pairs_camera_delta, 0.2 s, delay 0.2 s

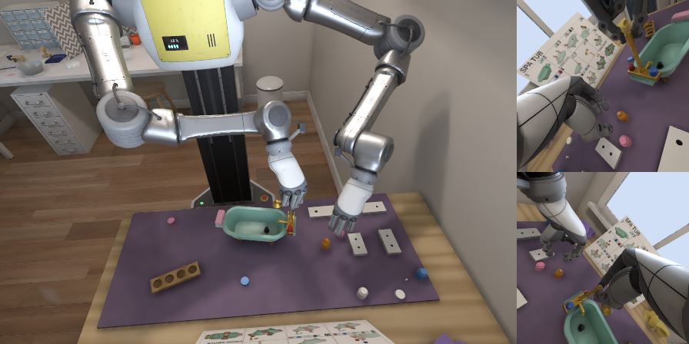R 88 84 716, -2 75 67, 38 62 -69, 1, tips 16 37 134, 17 59 136, 7 48 70, -11 46 63. L 231 146 759, 5 69 72, 53 -63 57, 27, tips 15 -29 134, 26 -72 135, 7 -73 135, -11 -43 71. Base. Camera 780, -5 -69 -72

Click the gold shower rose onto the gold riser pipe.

R: position x=+0 y=-2 z=-1 rotation rx=+0.1 ry=+0.0 rz=+0.0 grip=-1 thumb thumb_x=-1 thumb_y=+9 thumb_z=-2 index index_x=+1 index_y=-9 index_z=-3 middle middle_x=+0 middle_y=+0 middle_z=+0 ring ring_x=-1 ring_y=+0 ring_z=-1 | L: position x=+0 y=+0 z=+0 grip=+1 thumb thumb_x=+0 thumb_y=+0 thumb_z=+0 index index_x=+0 index_y=+0 index_z=+0 middle middle_x=+0 middle_y=+0 middle_z=+0 ring ring_x=+0 ring_y=+0 ring_z=+0 | base forward=+0 left=+0 turn_left=+0.0
